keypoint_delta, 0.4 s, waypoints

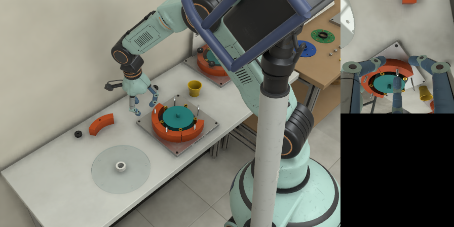R -92 1001 1004, 14 99 3, 35 -8 93, 49, tips 0 -33 146, 28 17 146, -28 16 147. Base. Camera 1932, 0 72 69, 100 -1 0

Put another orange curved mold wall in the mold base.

R443500491518499492451506510t500500500i500500500m500500500 B500500500
